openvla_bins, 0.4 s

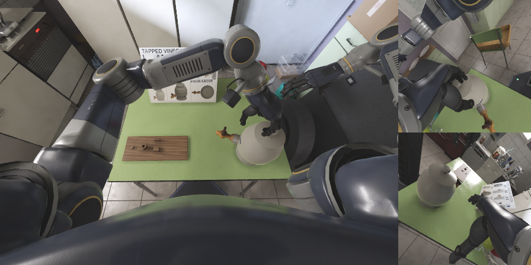R 423 -144 547, 0 44 90, -100 6 -3, 96, tips 15 -29 113, 21 123 113, 4 124 114, -12 124 111, -29 119 90. L 175 -18 418, 0 47 88, -90 -39 21, 54, tips 15 -12 125, 24 -81 126, 6 -81 126, -10 -41 64, -22 -39 56. Base. Camera 690, 0 -44 -90

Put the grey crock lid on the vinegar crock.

128 128 128 128 128 128 255 128 128 128 128 128 128 128 128 128 128 128 128 128 128 128 111 129 122 128 128 128 160 128 131 128 128 126 128 128 125 128 128 128 128 128 128 129 128 128 128
